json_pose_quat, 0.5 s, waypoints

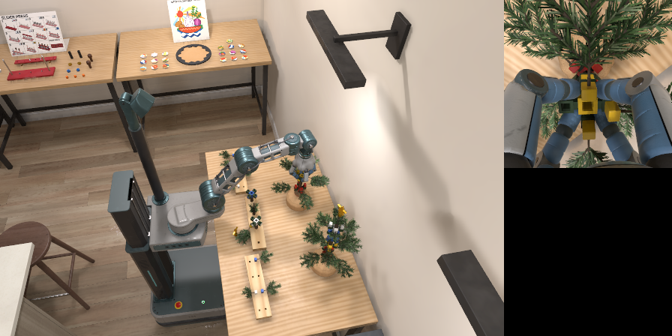R 678 103 230, 1 0 -100, 100 5 1, 26, tips 0 -23 156, 22 0 157, 0 22 156, -23 0 157. Base. Camera 303 -984 1665, 7 63 -77, 99 -12 -1
{"arm": {"position": [0.678, 0.103, 0.230], "rotation": [0.004, 0.690, 0.724, 0.003], "gripper": 0.026, "thumb": [0.000, -0.023, 0.156], "index": [0.022, 0.000, 0.157], "middle": [0.000, 0.022, 0.156], "ring": [-0.023, 0.000, 0.157]}, "base": [0.000, 0.000, 0.000]}

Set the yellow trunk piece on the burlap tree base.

{"arm": {"position": [0.678, 0.104, 0.220], "rotation": [0.005, 0.689, 0.724, 0.003], "gripper": 0.011, "thumb": [0.000, -0.018, 0.154], "index": [0.011, 0.001, 0.153], "middle": [0.003, 0.009, 0.150], "ring": [-0.016, 0.001, 0.154]}}
